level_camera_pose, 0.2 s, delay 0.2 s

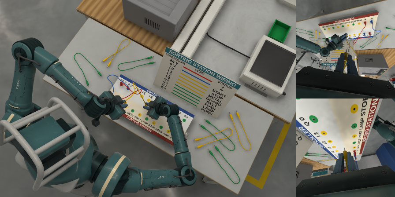R 1 1377 367, -56 77 32, -49 0 -87, 11. L -97 1098 300, 40 87 29, -58 0 81, 10. Base. Camera 1511, 1 96 28, 100 -1 0
R500844342444577532451500413011 L476775325540587529442500581010 B500500500

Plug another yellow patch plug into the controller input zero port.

R503849351442577527458500409000 L473793328543587526448500585000
